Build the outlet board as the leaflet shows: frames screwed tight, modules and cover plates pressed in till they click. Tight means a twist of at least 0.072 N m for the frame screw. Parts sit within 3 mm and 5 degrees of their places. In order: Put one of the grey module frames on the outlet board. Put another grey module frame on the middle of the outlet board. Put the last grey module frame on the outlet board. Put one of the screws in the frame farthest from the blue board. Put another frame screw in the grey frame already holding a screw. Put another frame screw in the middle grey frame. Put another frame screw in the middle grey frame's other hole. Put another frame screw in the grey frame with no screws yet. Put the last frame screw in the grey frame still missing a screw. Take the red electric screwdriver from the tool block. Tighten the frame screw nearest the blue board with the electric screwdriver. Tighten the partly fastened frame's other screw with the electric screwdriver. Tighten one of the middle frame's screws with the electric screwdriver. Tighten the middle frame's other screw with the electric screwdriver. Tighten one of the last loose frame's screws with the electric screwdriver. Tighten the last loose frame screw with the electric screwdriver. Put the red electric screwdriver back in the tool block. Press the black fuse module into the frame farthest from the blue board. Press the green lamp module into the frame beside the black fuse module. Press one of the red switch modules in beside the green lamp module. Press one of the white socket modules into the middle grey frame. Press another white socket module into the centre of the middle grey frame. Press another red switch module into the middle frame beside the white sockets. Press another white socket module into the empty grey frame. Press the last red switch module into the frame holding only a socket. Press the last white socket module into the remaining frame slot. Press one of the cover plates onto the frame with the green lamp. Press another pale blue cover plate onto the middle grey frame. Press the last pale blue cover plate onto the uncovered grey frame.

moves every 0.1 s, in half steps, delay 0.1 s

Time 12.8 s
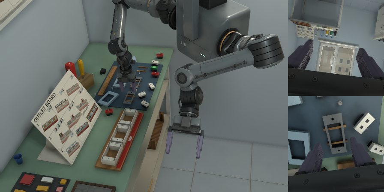C538 R453829690501600500597499475060e454717751 L512743482477550416596500473094e582665517

R502518502
hold
hold
hold
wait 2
R498514500
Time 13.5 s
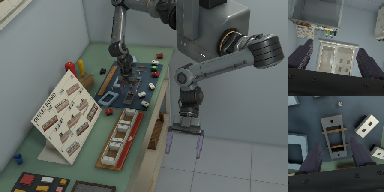C538 R453834690501600500597499475060e453719750 L512743482477550416596500473094e582665517

R498526500
R500528500
R500524500
R500518500
R500510500
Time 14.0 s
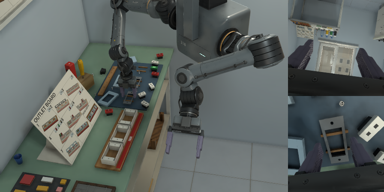C538 R453840690501600500597499475060e451721748 L512743482477550416596500473094e582665517

R500506500
R500504500
hold
R500502500
R500502500502502500460
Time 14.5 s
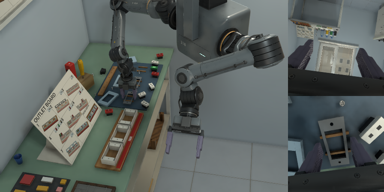C538 R453842690501600500597499475060e451722747 L512743482477550416596500473094e582665517

R500500500502502500460
R500500498500500500460
hold
R500500500500500500460
R500500500500500500490
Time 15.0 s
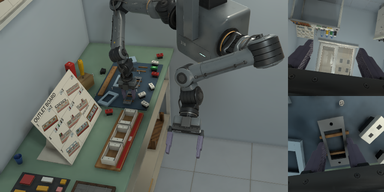C538 R453842690501600500597500475045e450723746 L512743482477550416596500473094e582665517

R500498500500500500490
R500492500500500500490
R500484500
R500472500
R500464500
R500466500
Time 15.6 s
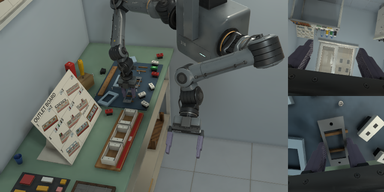C538 R453838690500600500597500475045e451721748 L512743482477550416596500473094e582665517

R502476502
R500488500
hold
hold
R500500500
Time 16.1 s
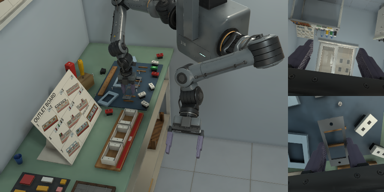C538 R453833690501600501597500474045e453719750 L512743482477550416596500473094e582665517

R500498498
R497484486
R495470467
R490476439e458506456
R483490410e435514421
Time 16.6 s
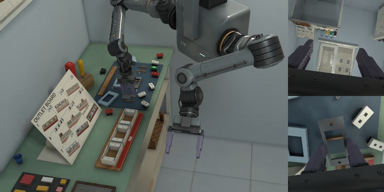C538 R453828685500600500597500474045e451719749 L512743482477550416596500473094e582665517

R482498394e431520403
R485500392e440522396
R484502394e450518397
R484502396
R482500396498502502500
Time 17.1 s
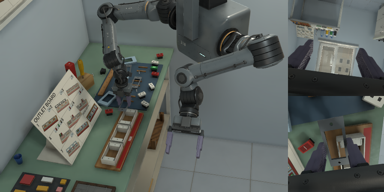C538 R449828659501600501597500475045e435724722 L512743482477550416596500474094e581665517

R484498398
R482498396
R480502394500500500500
R480502396e496504397
R480500400
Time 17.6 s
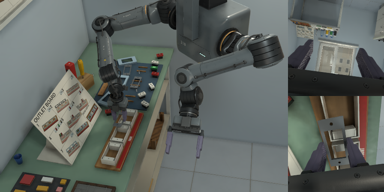C538 R444828629500600500596500474045e430728694 L511743482477550416596500473094e581665517

R480498400500502500500
R482498398
R482500396
R482500398
R484498402
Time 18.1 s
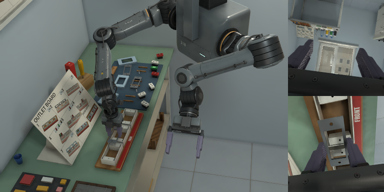C538 R438828600501600500596499473045e434729667 L512743482477550416596500474094e582665517

R485500408
R489510433
R492520461
R495516485
hold
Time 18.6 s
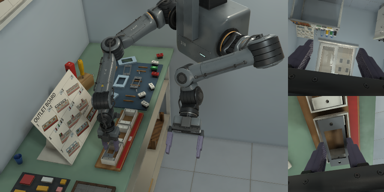C538 R435830579501600500596499473045e444731645 L512743482477550416596500473094e582665517

hold
hold
R500506500500502500500
R500512502
R500512502502502500500
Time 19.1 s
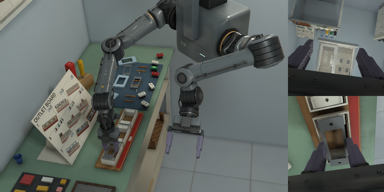C538 R435831579500600500596500472045e445732645 L512743482477550416596500473094e582665517

R498508500
R498506498
R500506500
R500504502
hold
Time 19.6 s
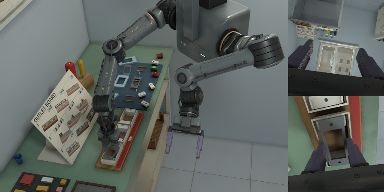C538 R435834579500600501596500471045e446733643 L512743482477550416596500473094e582665517

R498502500
hold
hold
R498498500500500500514
R498498500500500500510
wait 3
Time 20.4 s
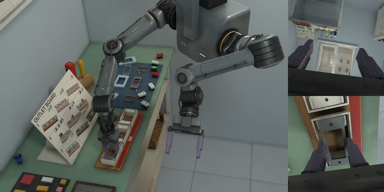C538 R435834579501600501596500472045e446733643 L512743482477550416596500473094e582665517

hold
hold
hold
hold
R505480515500500500505e482484522
R507464535e463474545
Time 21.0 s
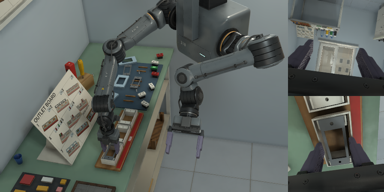C538 R435834579501600501596500472055e446733643 L512743482477550416596500473094e582665517

R510474565e455484574
R519490590e453494594
R522498605e458496602
R522498605e466494601
R522502607500498500500
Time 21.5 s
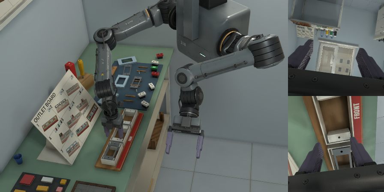C538 R439828601500600501596500472060e434729664 L512743482477550417596500473094e582665517

R522504607
R524502607
R524500605
R524500605
R524498605
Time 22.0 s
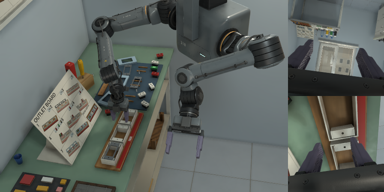C538 R445829631500600500596500472060e430729693 L512743482477550417596500473094e582665517

R522498605e514486598
R520500604500498498500e522484599
R518502606e530480603
R520502606
R520500606
